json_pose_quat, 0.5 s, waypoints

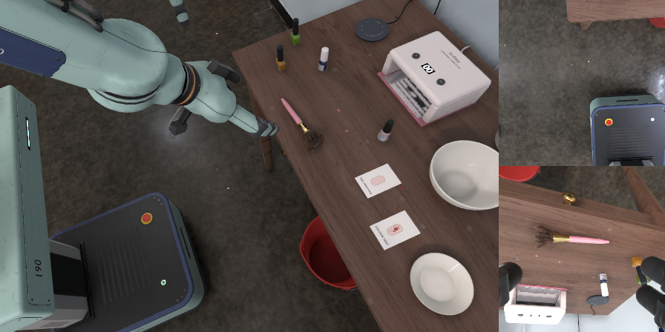R 644 -49 952, 53 21 -82, -24 97 8, 110, tips 0 -68 177, 15 65 178, -15 65 178. L 597 275 1010, 0 0 -100, 0 -100 0, 152, tips 0 92 177, 15 -91 178, -15 -91 178. Camera 560 -411 1431, 7 44 -89, 92 -38 -12
{"right": {"position": [0.644, -0.049, 0.952], "rotation": [0.288, -0.106, 0.949, 0.076], "gripper": 0.110, "thumb": [0.000, -0.068, 0.177], "index": [0.015, 0.065, 0.178], "middle": [-0.015, 0.065, 0.178]}, "left": {"position": [0.597, 0.275, 1.010], "rotation": [0.000, -1.000, 0.000, 0.000], "gripper": 0.152, "thumb": [0.000, 0.092, 0.177], "index": [0.015, -0.091, 0.178], "middle": [-0.015, -0.091, 0.178]}}

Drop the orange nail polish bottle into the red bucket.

{"right": {"position": [0.675, 0.006, 0.922], "rotation": [0.377, -0.136, 0.911, 0.097], "gripper": 0.099, "thumb": [0.000, -0.060, 0.177], "index": [0.015, 0.058, 0.178], "middle": [-0.015, 0.058, 0.178]}, "left": {"position": [0.597, 0.274, 1.010]}}
